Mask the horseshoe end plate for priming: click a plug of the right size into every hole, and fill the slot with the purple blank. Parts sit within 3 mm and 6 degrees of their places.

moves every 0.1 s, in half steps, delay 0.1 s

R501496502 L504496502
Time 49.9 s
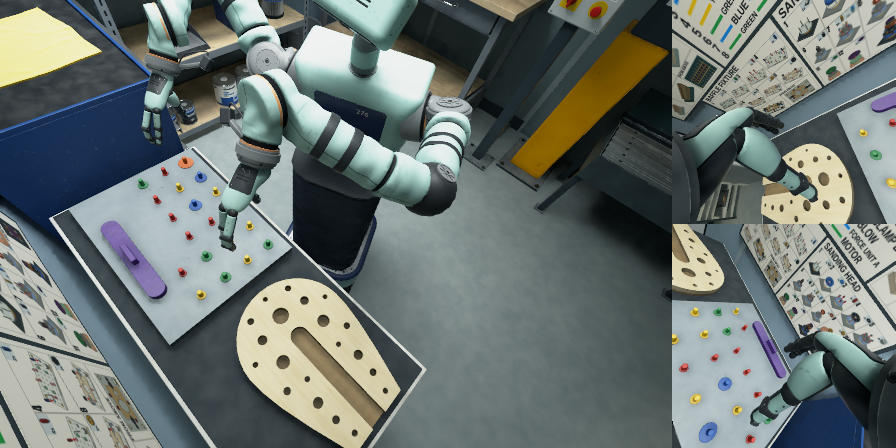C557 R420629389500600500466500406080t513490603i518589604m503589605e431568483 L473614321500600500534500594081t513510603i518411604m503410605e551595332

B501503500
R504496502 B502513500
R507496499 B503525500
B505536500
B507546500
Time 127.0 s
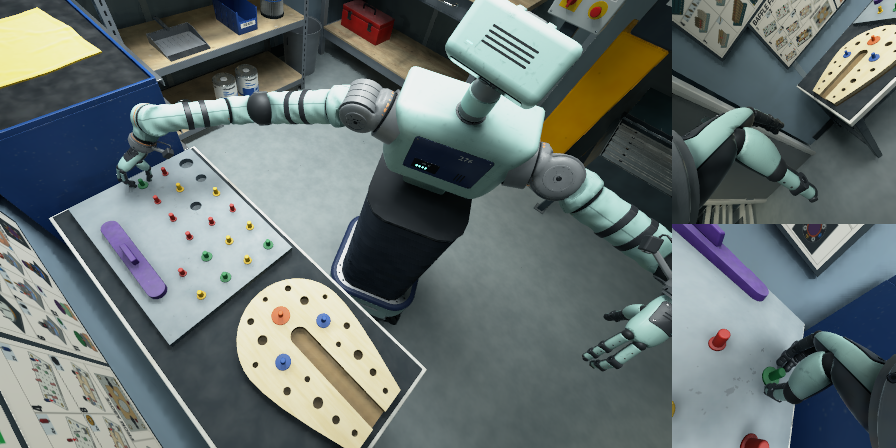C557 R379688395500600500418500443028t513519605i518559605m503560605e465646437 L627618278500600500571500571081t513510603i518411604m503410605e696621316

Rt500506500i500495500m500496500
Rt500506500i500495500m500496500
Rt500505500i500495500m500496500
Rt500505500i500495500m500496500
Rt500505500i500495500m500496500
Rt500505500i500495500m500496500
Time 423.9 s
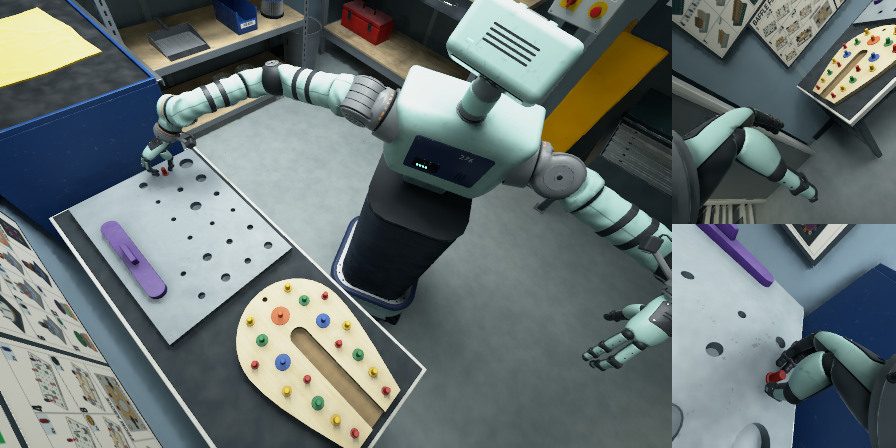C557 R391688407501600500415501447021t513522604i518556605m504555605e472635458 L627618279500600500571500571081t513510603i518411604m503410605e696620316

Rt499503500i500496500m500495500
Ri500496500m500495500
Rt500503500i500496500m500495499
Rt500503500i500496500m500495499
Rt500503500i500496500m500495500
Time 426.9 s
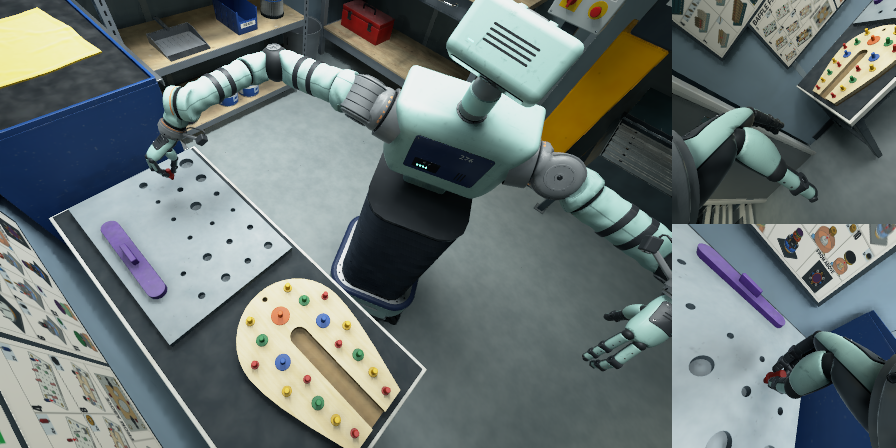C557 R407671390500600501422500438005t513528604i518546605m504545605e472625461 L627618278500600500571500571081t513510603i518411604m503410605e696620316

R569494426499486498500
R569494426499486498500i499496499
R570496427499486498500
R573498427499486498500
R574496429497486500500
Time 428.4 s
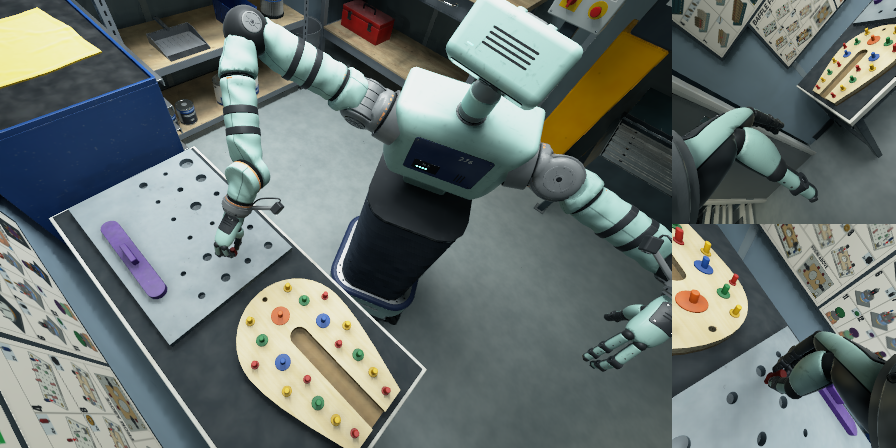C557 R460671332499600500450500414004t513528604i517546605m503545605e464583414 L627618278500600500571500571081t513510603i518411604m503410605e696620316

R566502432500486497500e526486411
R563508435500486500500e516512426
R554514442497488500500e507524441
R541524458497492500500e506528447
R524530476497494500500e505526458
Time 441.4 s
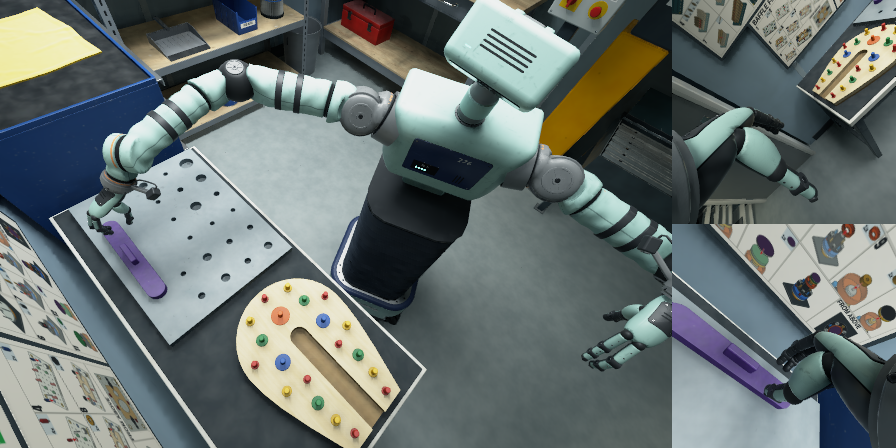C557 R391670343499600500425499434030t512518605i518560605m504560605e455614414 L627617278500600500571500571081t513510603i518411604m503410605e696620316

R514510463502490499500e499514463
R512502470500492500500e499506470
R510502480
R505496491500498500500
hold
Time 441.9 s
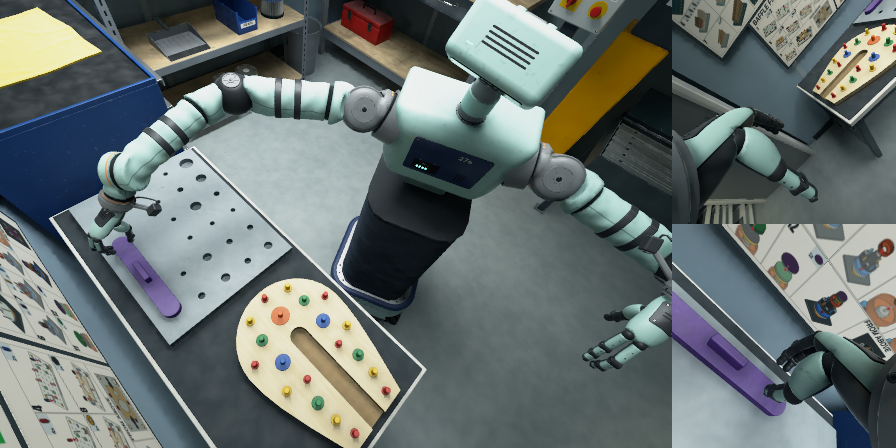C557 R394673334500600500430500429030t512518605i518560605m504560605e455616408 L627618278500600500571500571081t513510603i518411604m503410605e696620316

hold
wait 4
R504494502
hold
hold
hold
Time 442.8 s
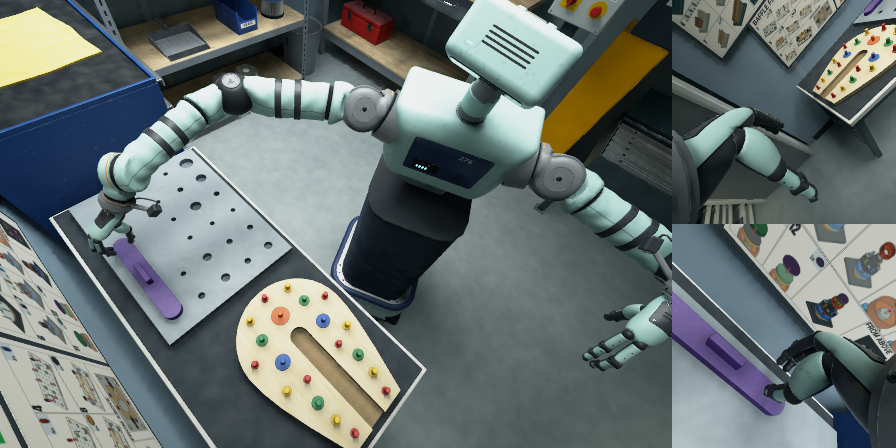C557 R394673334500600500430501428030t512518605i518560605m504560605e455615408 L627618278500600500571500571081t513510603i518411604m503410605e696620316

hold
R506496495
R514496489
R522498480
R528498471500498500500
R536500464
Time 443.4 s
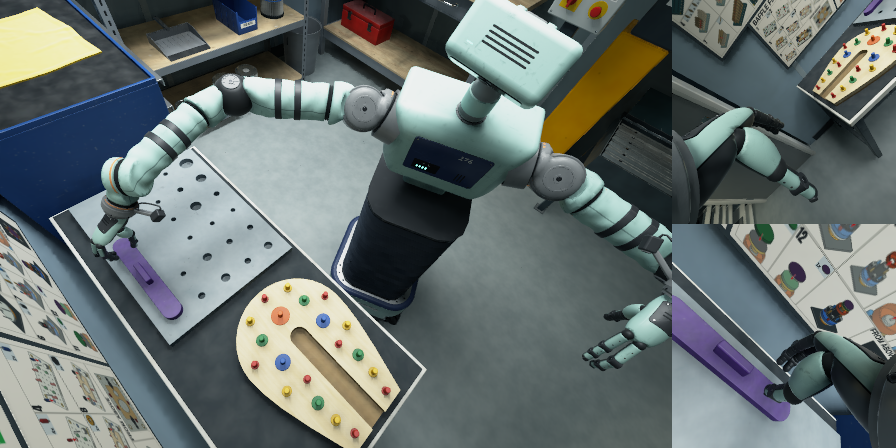C557 R398673330500600501431501428030t512518605i518560605m504560605e455616406 L627618279500600500571500571081t513510603i518411604m503410605e696620316

R540502463
R535506470
R527512479
R517514489500498500500
R508512497
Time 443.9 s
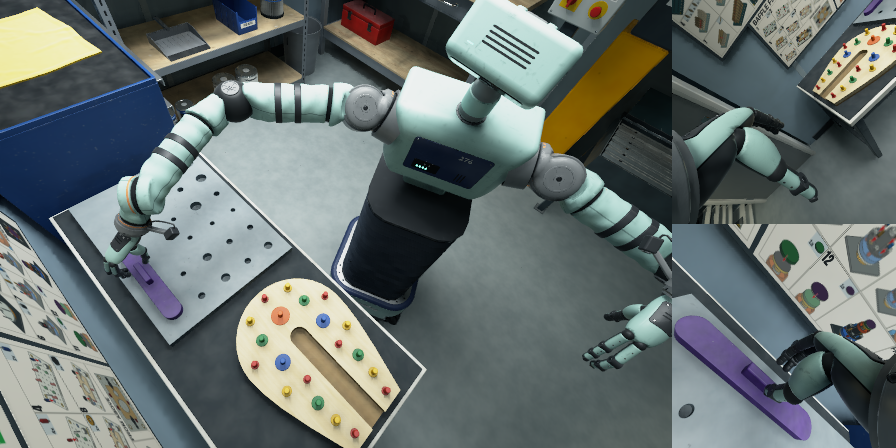C557 R405676322500600501431501428030t512518605i518560605m504560605e455617404 L627618278500600500571500571081t513510603i518411604m503410605e696620316

R503506500
hold
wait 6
R502502503
R502508503
R502514503
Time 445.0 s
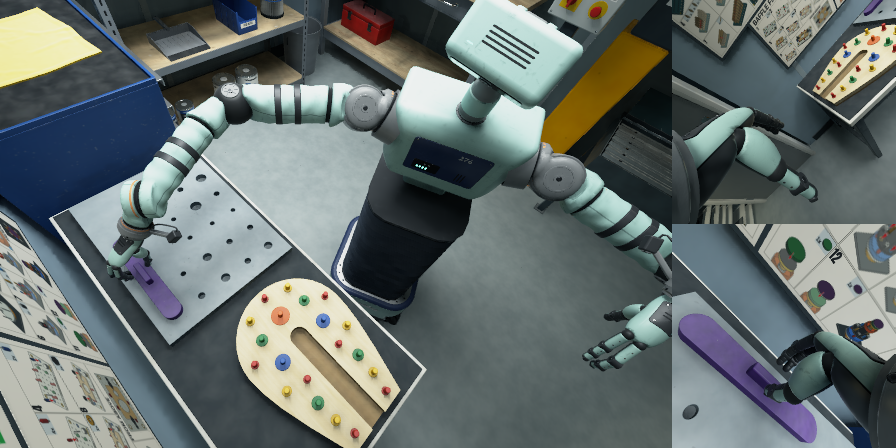C557 R406678322500600501431501427030t512518605i518560605m504560605e455619403 L627618278500600500571500571081t513510603i518411604m503410605e696620316

R501516502
R501516502
R501516502
R501512502
R501506502
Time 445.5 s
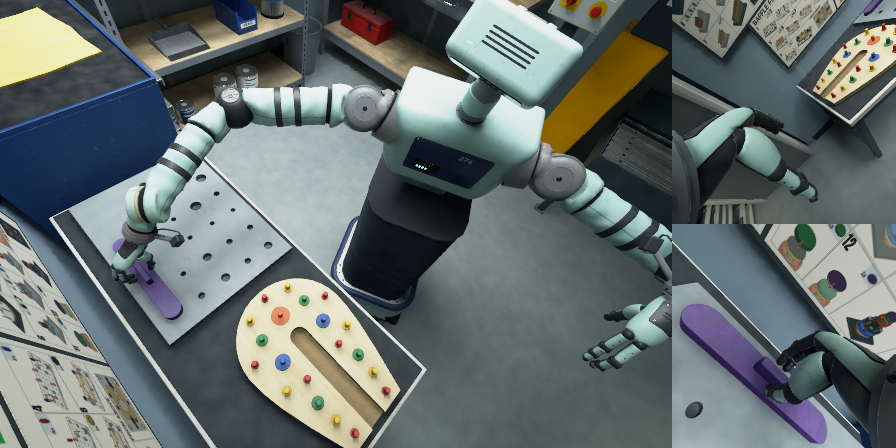C557 R406684322500600501431501427030t512518605i518560605m504560605e455621402 L627618278500600500571500571081t513510603i518411604m503410605e696620316

R501502502
R501498502
hold
Rt500504500i500498500m500497500
Rt500507500i500496500m500495500
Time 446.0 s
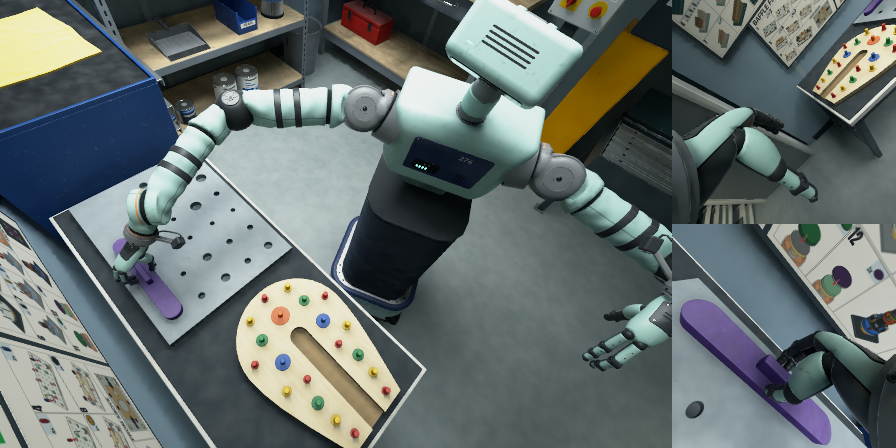C557 R406685322500600501431501427030t512518605i518560605m504560605e455622402 L627618278500600500571500571081t513510603i518411604m503410605e696620316

Ri500496500m500495500
Rt500506500i500496500m500495500
Rt500505500i500496500m500495500
Rt500505500i500496500m500495500
Rt500500499i500496500m500494500
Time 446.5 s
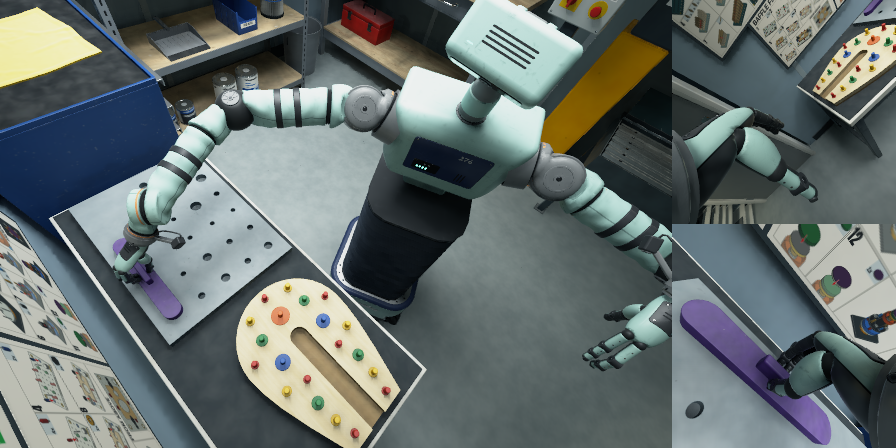C557 R406685322500600501431501427015t513526605i518555605m504553606e455622402 L627618278500600500571500571081t513510603i518411604m503410605e696620316

Ri500495500m500494500
Ri500495500m500500499
Ri500495500m500501499
Ri500495500
Rt501504499i500498499m500497499
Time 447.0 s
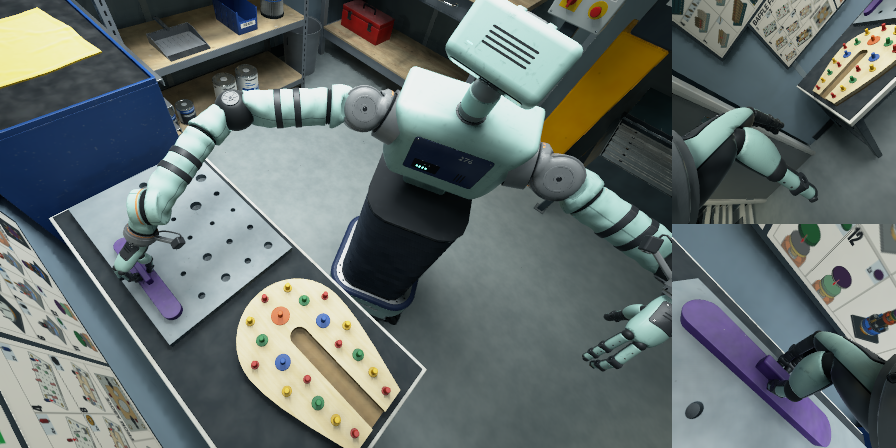C557 R405685322500600501431501427013t512524604i518549606m503550605e455622402 L627618278500600500571500571081t513510603i518411604m503410605e696620316

Rt501511497i499495497m500494498
Rt502517495i499492496m500493498
Ri499491496
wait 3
R501490502t501515495
R501484502
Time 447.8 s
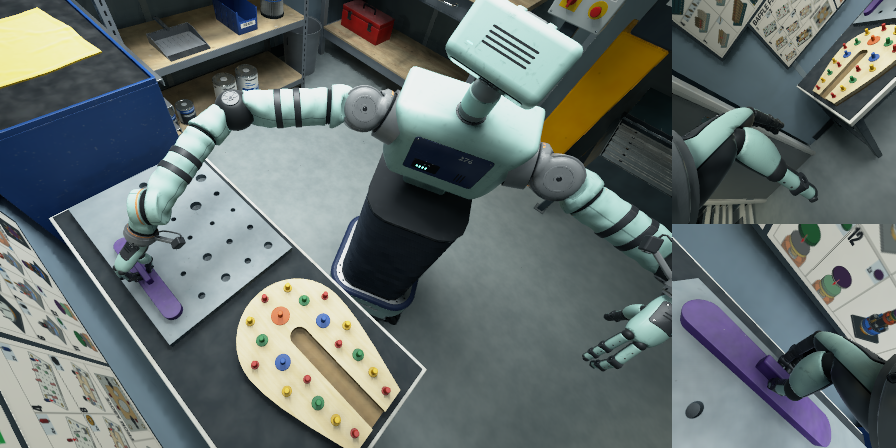C557 R406685322500600501431501427009t513526604i517548605m503548605e455622402 L627618278500600500571500571081t513510603i518411604m503410605e696620316

R502476503
R504468502
R507460499
R510456497
R518458494
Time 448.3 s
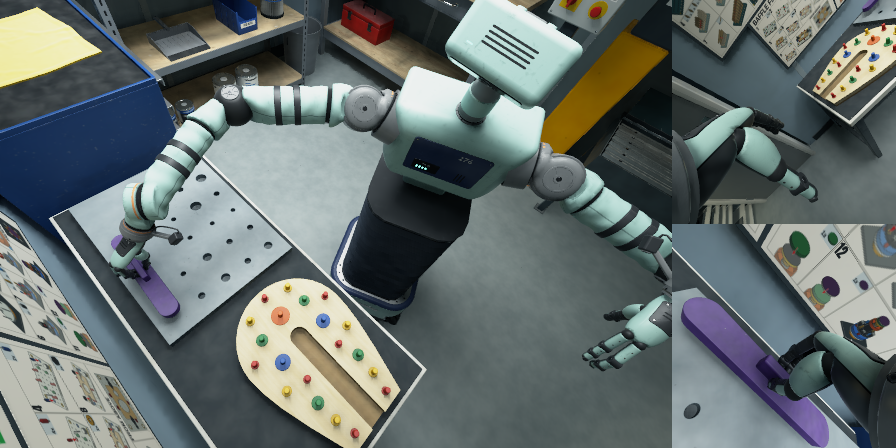C557 R406679322500600501431501427009t513526604i517548605m503548605e455619403 L627618278500600500571500571081t513510603i518411604m503410605e696620316

R524464491
R524474489
R521484491
R512490496m501494497
hold
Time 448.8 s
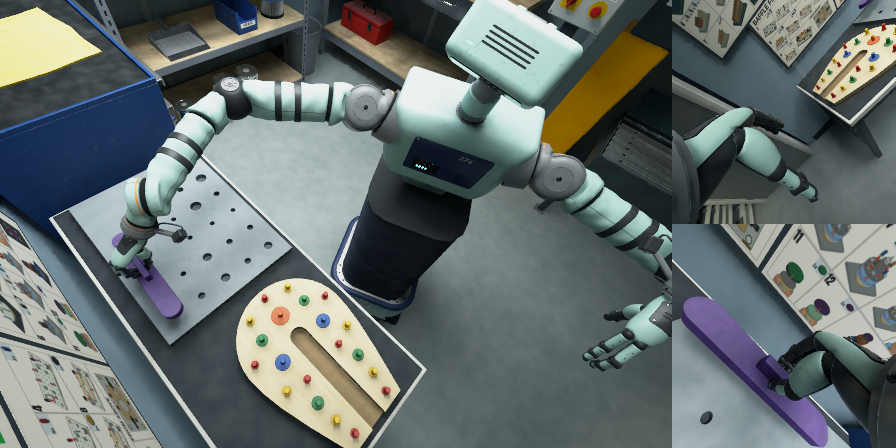C557 R411672319500600501431501427009t513526604i517548605m503548605e455615404 L627618278500600500571500571081t513510603i518411604m503410605e696620316

hold
R502496503
hold
hold
hold
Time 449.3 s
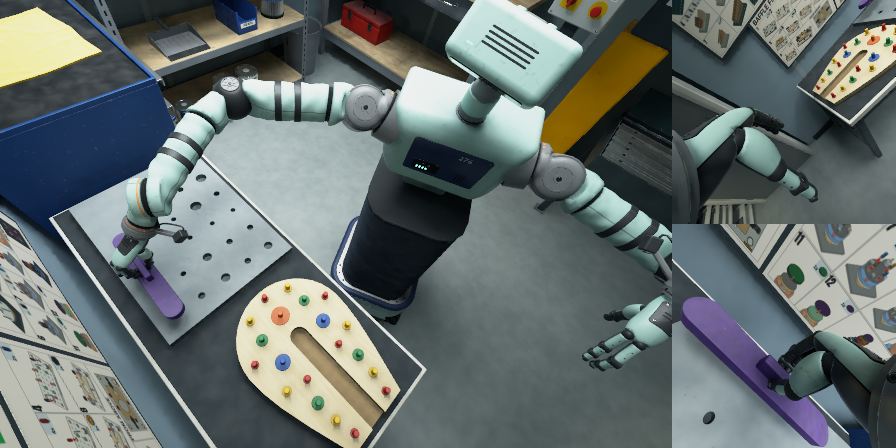C557 R411672319500600501431501427009t513526604i517548605m504548605e455615404 L627618278500600500571500571081t513510603i518411604m503410605e696620316

hold
hold
R509494498
R515492496
R522490493
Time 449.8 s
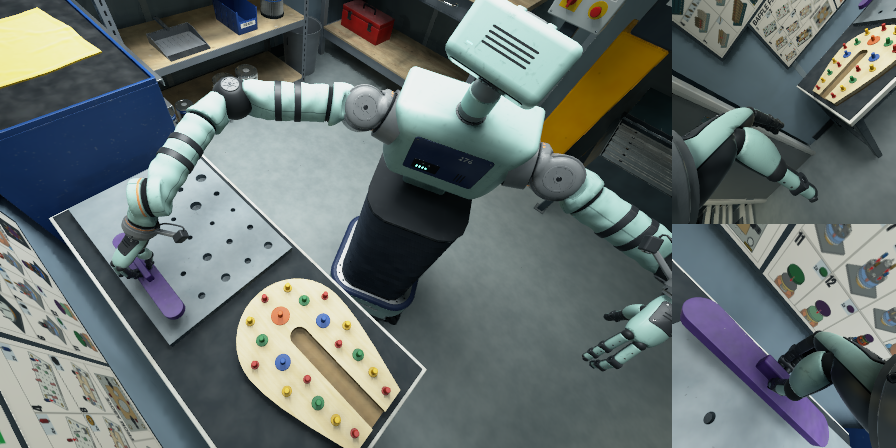C557 R412672319500600501431501427009t513526604i517548605m504548605e455615404 L627618278500600500571500571081t513510603i518411604m503410605e696620316

R528488491e501492494
R537486489
R544486485
R552488479
R561490475498498501500
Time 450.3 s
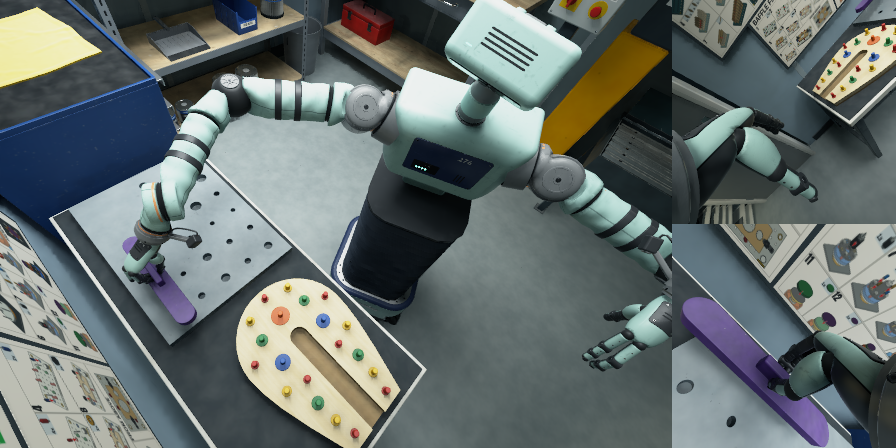C557 R422670315500600501431501427009t513526604i517548605m504548605e455613403 L627618278500600500571500571081t513510603i518411604m503410605e696620316

R568492470
R569492468
R572494469
R575494469
R579494471
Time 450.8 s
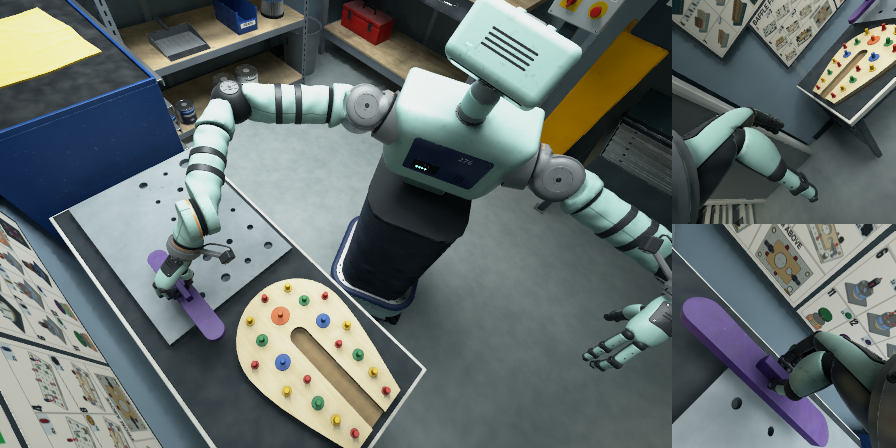C557 R438669307499600500432499427009t513526604i517548605m504548605e455615399 L627618278500600500571500571081t513510603i518411604m503410605e696620316

R577494472501498502500
R578498469
R578498469
R576498471e516510449
R576498471e518510448
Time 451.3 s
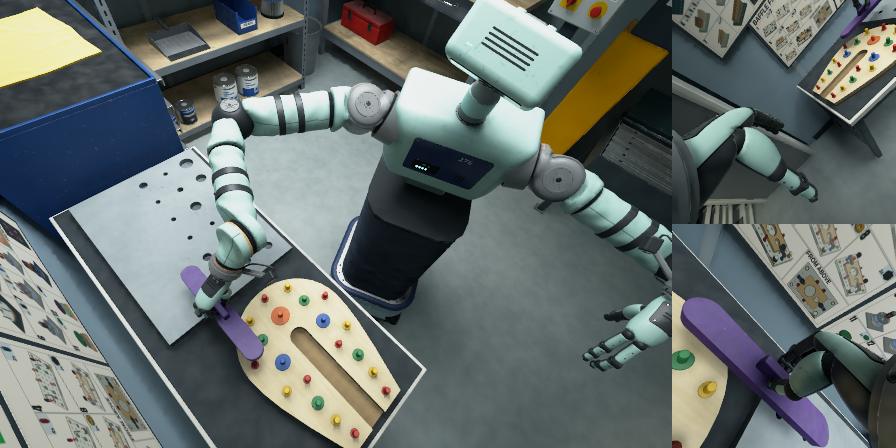C557 R461669297499600501432500426009t513526604i517548605m504548605e458619385 L627618278500600500571500571081t513510603i518411604m503410605e696620316

R575498472t500514495i500492497m500493496e520512448
R573496473500498500500
R573494473
R573494473
R572494472498500501500
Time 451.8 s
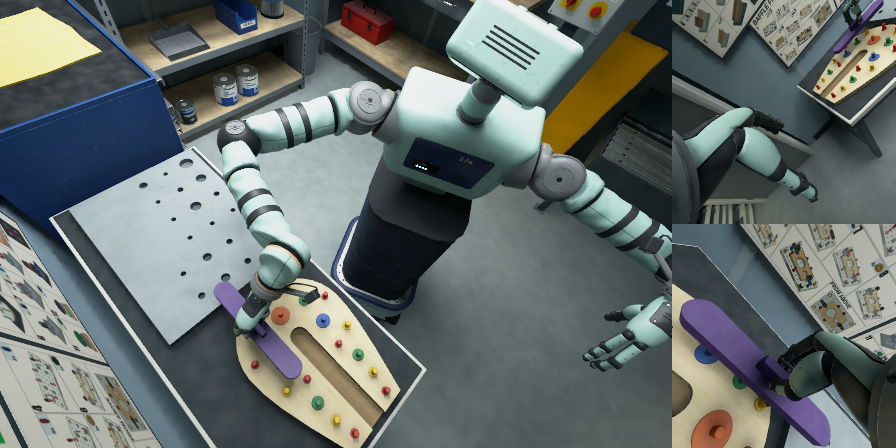C557 R480669289498600501433499426009t512526604i518548605m504548605e463621374 L627618278500600500571500571081t513510603i518411604m503410605e696620316

R572496472
R575496472500498500500
R576494471
R575494469
R573494470498500501500
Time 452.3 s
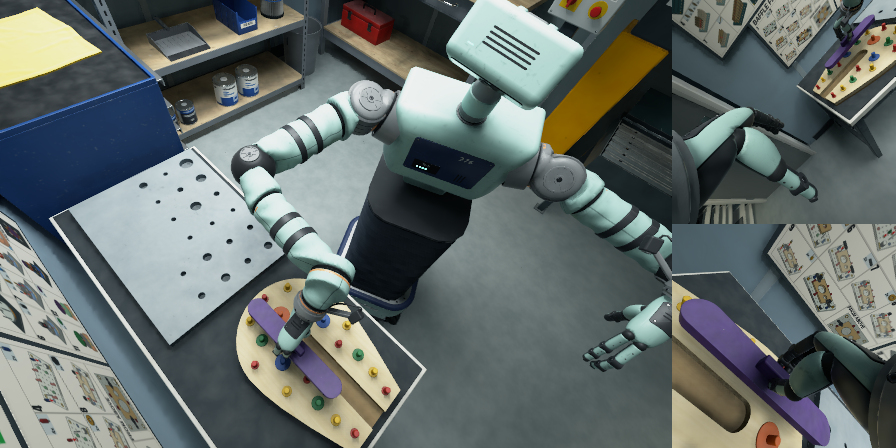C557 R500669281498600501433499425009t512526604i518548605m504548605e473623359 L627618278500600500571500571081t513510603i518411604m503410605e696620316

R571496474
R567500475
R557510478500498500500
R546520481
R528528491
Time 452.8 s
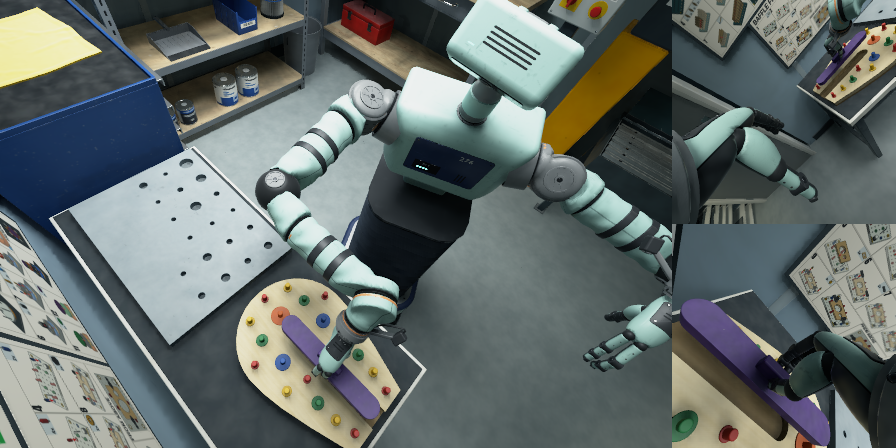C557 R519670272497600501434499425009t512526604i518548605m504548604e487625347 L627618278500600500571500571081t513510603i518411604m503410605e696620316

R512532499
R502528503
R500522503
R500516503
R498510501
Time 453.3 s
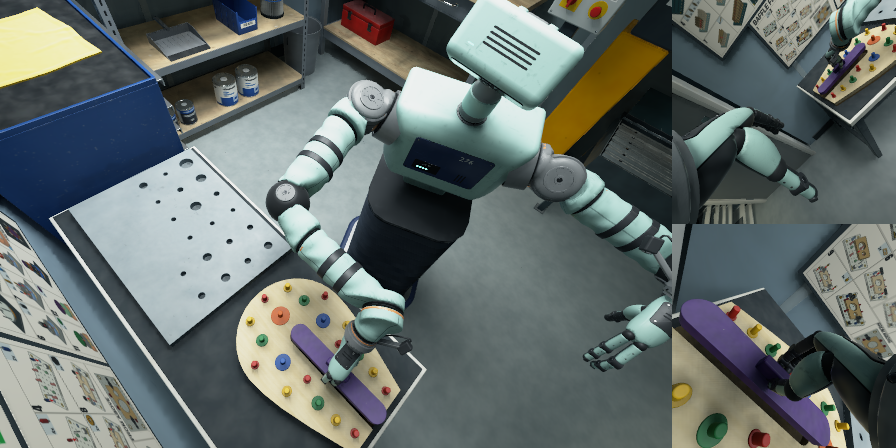C557 R523680270497600501434499425009t512526604i518548605m504548604e491631345 L627618278500600500571500571081t513510603i518411604m503410605e696620316

hold
R500496503
hold
Rt501515495i499493497
hold
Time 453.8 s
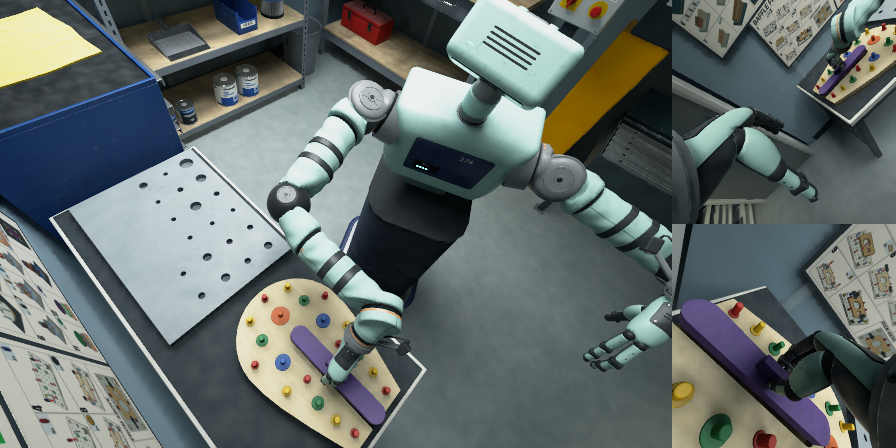C557 R523681270497600501434499425009t512526604i518548605m504548604e491631345 L627618278500600500571500571081t513510603i518411604m503410605e696620316

hold
R497496502
hold
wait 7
R499496506
R499498506
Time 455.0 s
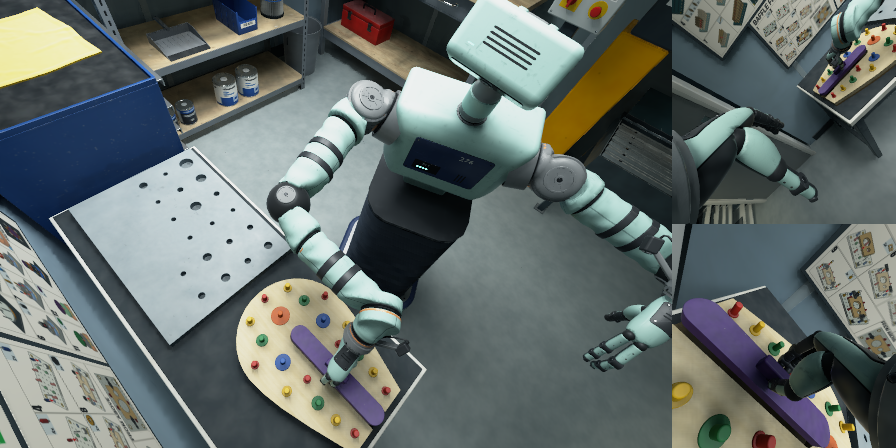C557 R523681270497600501434498425009t512526604i518548605m504548604e491631345 L627618278500600500571500571081t513510603i518411604m503410605e696620316

R499500506
R500500503499500498500
R500500503e500498497
R498500504e500498497
R498500504e503500498
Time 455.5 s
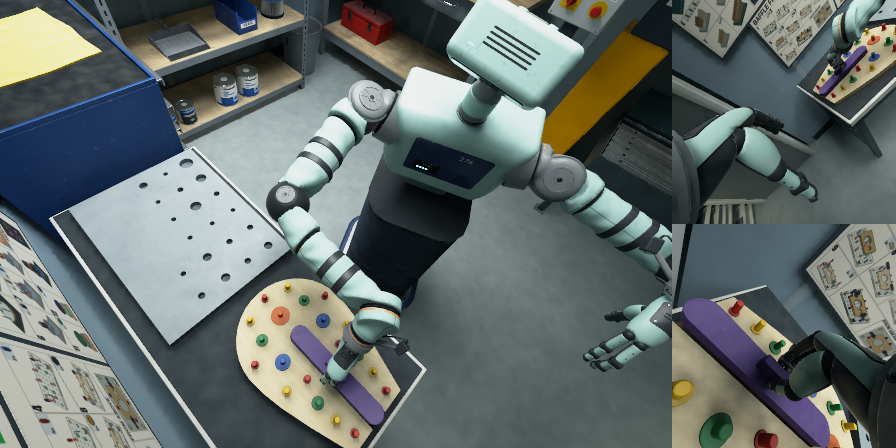C557 R523682271498600500434498425009t512526604i518548605m504548604e491631346 L627618278500600500571500571081t513510603i518411604m503410605e696620316

R500498503
hold
hold
hold
hold
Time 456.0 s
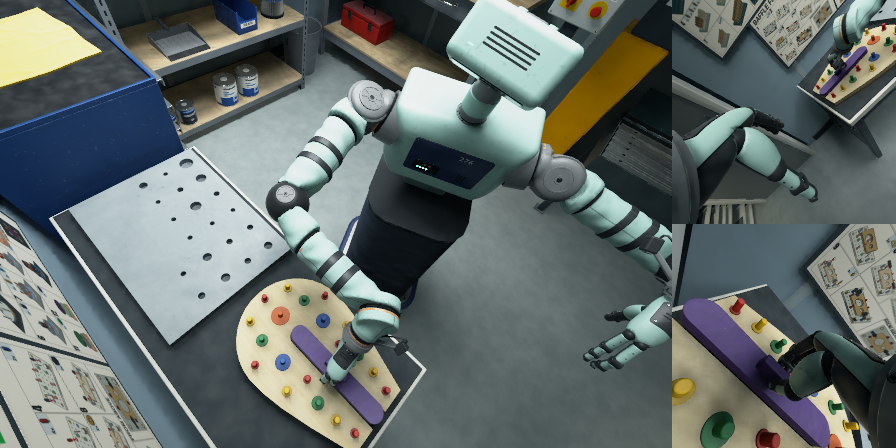C557 R523683271498600500434499425009t512526604i518548605m504548604e491631346 L627618278500600500571500571081t513510603i518411604m503410605e696620316

hold
hold
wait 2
R500498503
R498500504
R498500504
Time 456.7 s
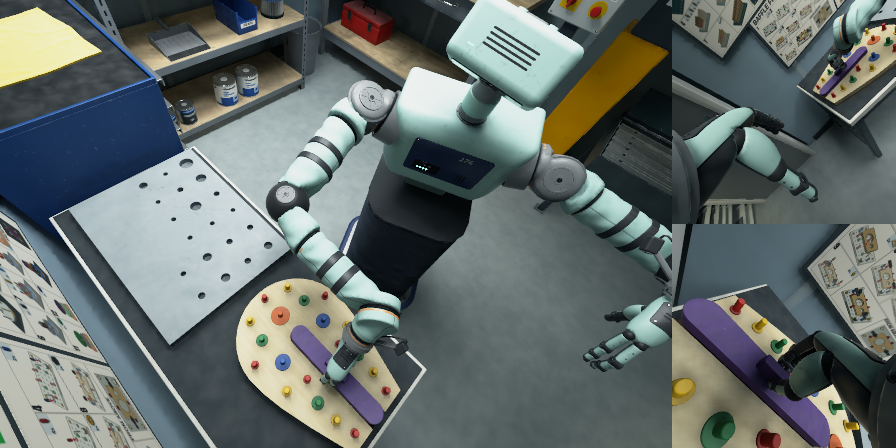C557 R523683271498600500434499425009t512526604i518548605m504548604e491631346 L627618278500600500571500571081t513510603i518411604m503410605e696620316

R497502502
R498504501
R500502503
R501500504
hold
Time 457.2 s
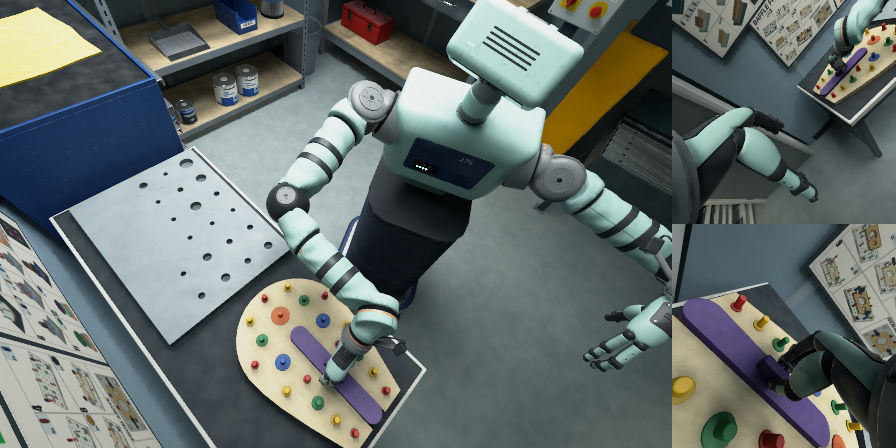C557 R523685271498600500434499425009t512526604i518548605m504548604e491632346 L627618278500600500571500571081t513510603i518411604m503410605e696620316

hold
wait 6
R498498501
R498502501
R500506503
R500506503
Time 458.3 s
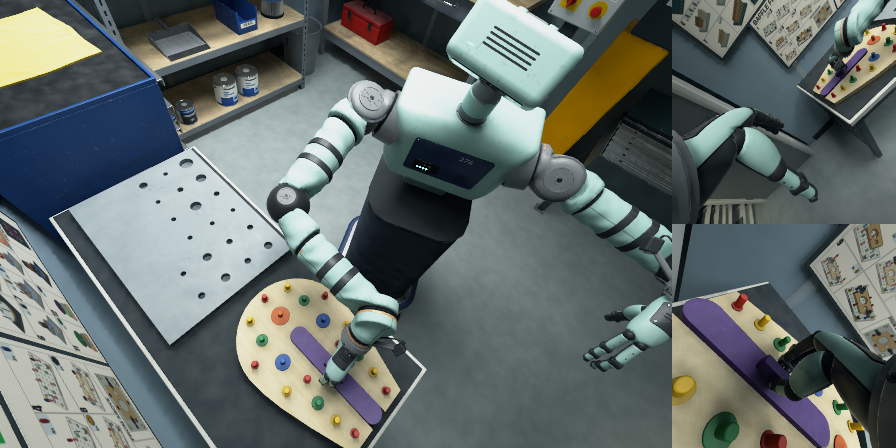C557 R523686271498600500434499425009t512526604i518548605m504548604e491633346 L627618278500600500571500571081t513510603i518411604m503410605e696620316

R500504503
R500502503
R500500503
hold
R498498504
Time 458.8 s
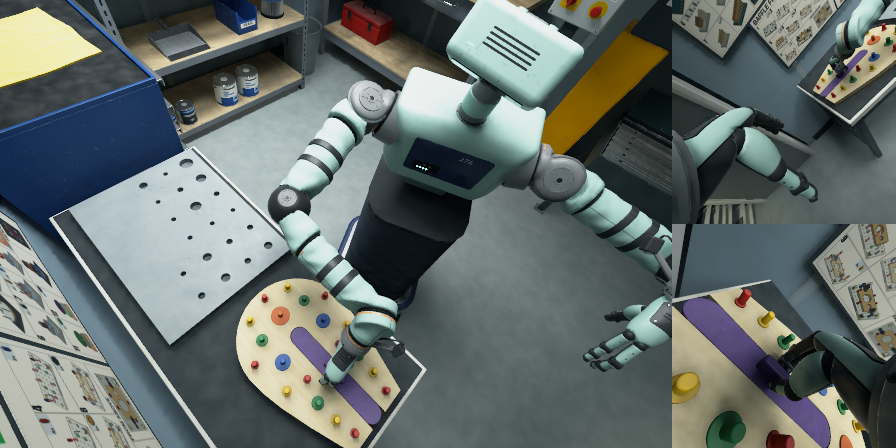C557 R523688271498600500434499425009t512526604i518548605m504548604e491634346 L627618278500600500571500571081t513510603i518411604m503410605e696620316

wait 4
Rt502515495i500494498
hold
hold
R498500501
R500504503
R500506503
R500508503
hold
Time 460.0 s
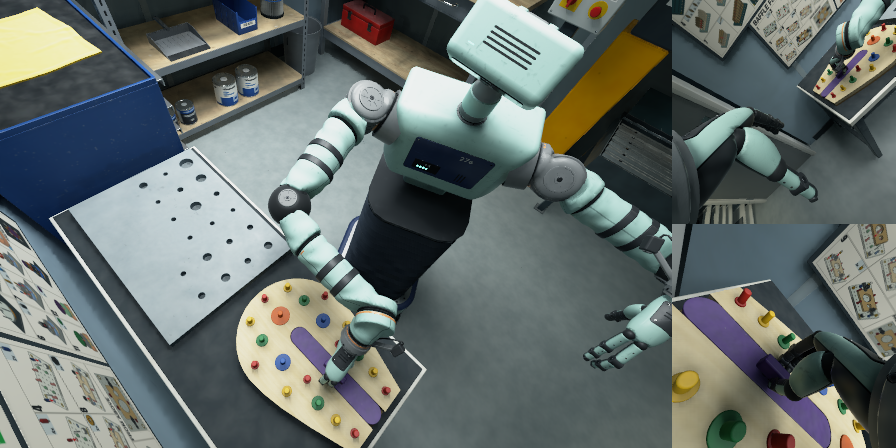C557 R523688271498600500434498425009t513527604i518548605m504548604e492634346 L627618279500600500571500571081t513510603i518411604m503410605e696620316

hold
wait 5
R498502501
R498498501
R500494503
R500492503
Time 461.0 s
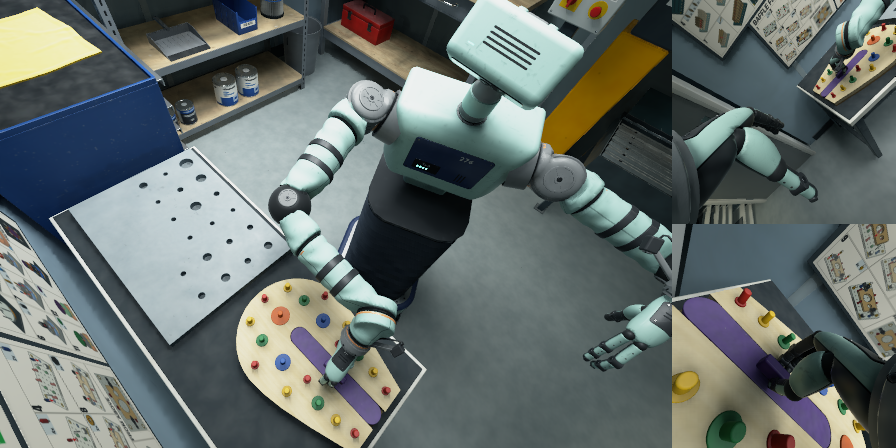C557 R523688271498600500434499425009t513527604i518548605m504548604e491634346 L627618278500600500571500571081t513510603i518411604m503410605e696620316

R500492503
hold
hold
hold
R500494503
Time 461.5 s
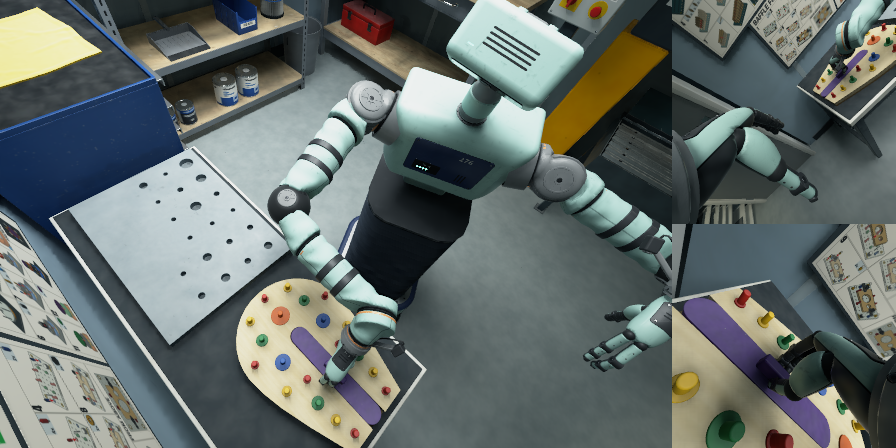C557 R523688271498600500434499425009t513527604i518548605m504548604e491634346 L627618278500600500571500571081t513510603i518411604m503410605e696620316

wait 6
R500494503
R500490503
R500486503
R500484503
R498482501
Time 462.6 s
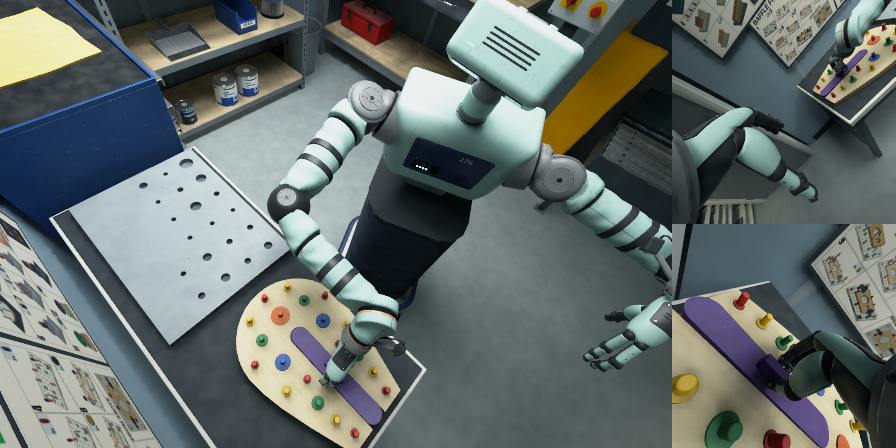C557 R523686271498600500434498425009t513527604i518548605m504548604e491633346 L627618278500600500571500571081t513510603i518411604m503410605e696620316

R498482501
R500486503
R501490504
hold
hold
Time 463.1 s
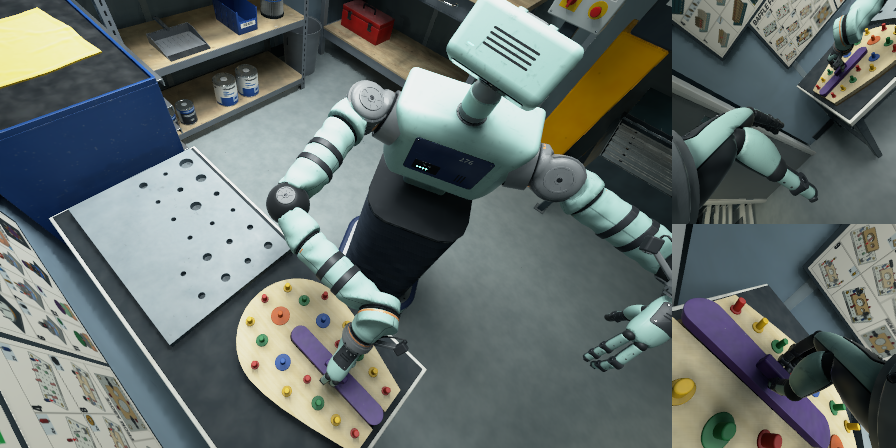C557 R523683271498600500434499425009t513527604i518548605m504548604e491632346 L627618278500600500571500571081t513510603i518411604m503410605e696620316

hold
hold
hold
Rt500514496i499493498
hold
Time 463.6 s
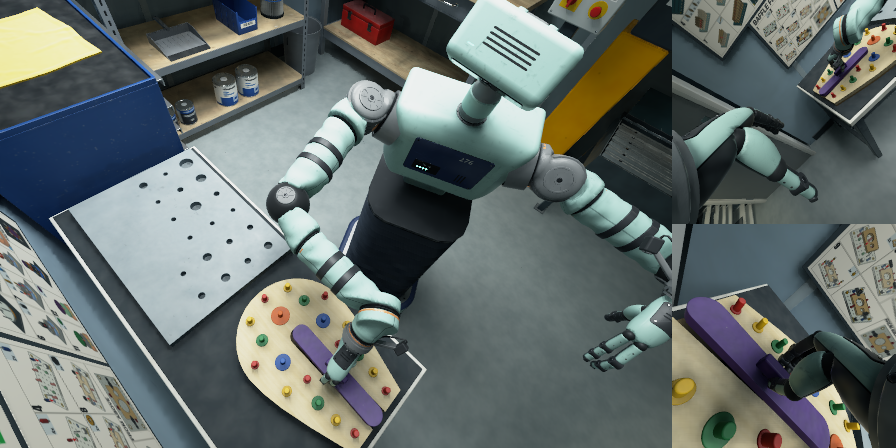C557 R523683271498600500434499425009t513527604i518549605m504548604e491632346 L627618278500600500571500571081t513510603i518411604m503410605e696620316

hold
hold
R497494502500498500500
R497494502500496500500
R500494503500496500500
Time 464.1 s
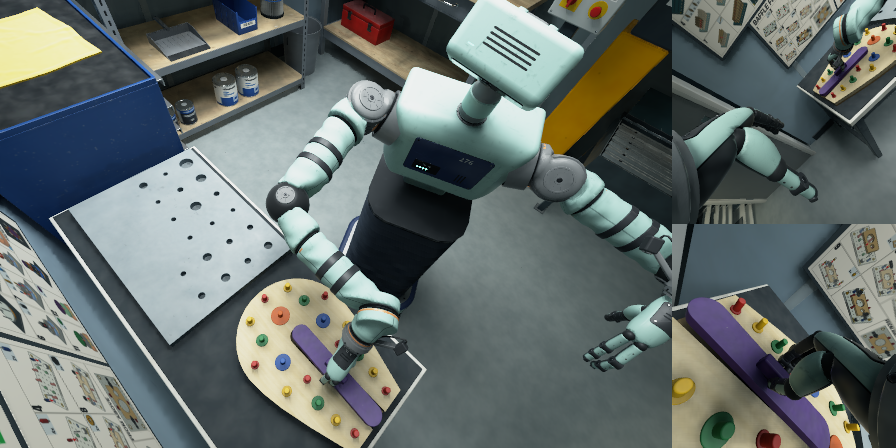C557 R523683271498600500435499424009t513527604i518549605m504548604e491632346 L627618278500600500571500571081t513510603i518411604m503410605e696620316

R500494503500496500500
R498496504
R498496504
hold
hold
hold
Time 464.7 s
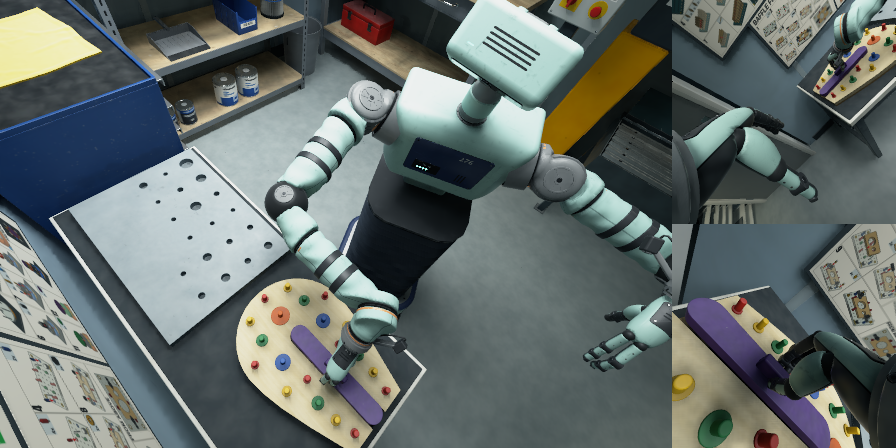C557 R523683271498600500436499423009t513527604i518549605m504548604e490632346 L627618278500600500571500571081t513510603i518411604m503410605e696620316

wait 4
R500496503497498500500
R500498503
hold
R499500506t499514495i500492497m500493497
R499502506
R498502504
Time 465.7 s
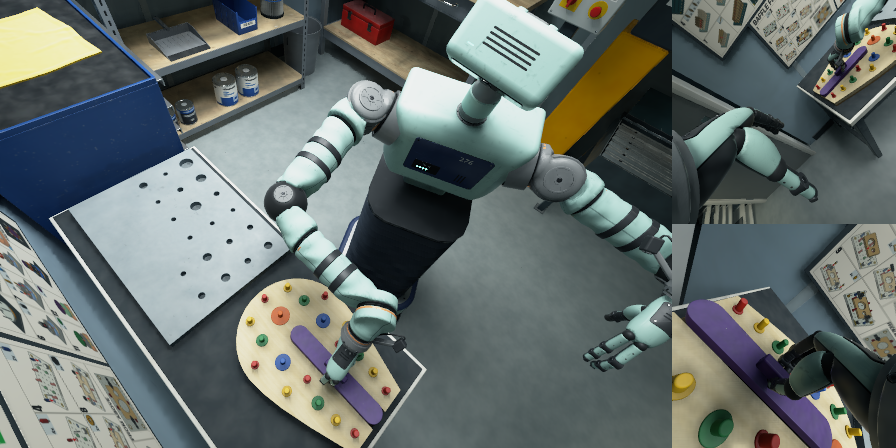C557 R523684271498600499437498422009t513527604i518549605m504548604e489632347 L627618278500600500571500571081t513510603i518411604m503410605e696620316

R500500503
R500498503
hold
hold
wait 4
R500496503
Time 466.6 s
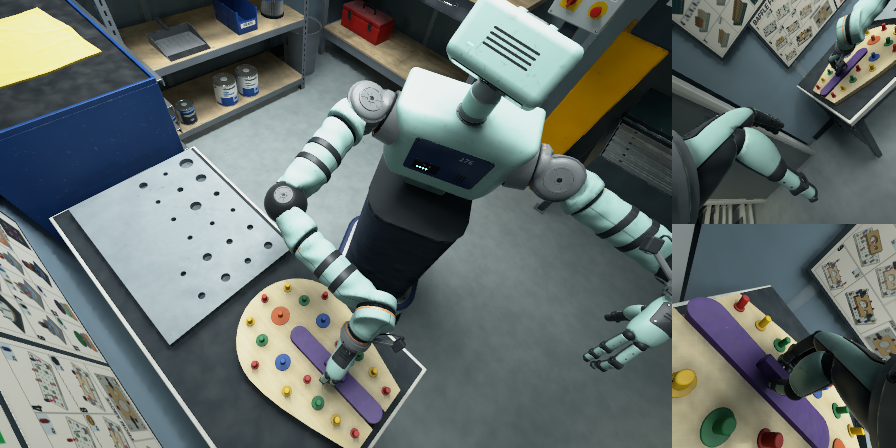C557 R523685271498600499437498422009t513526604i519548605m504548604e490633347 L627618278500600500571500571081t513510603i518411604m503410605e696620316

hold
R500498503
R498502501
R498504501
R500502503
R499502506
R499502506
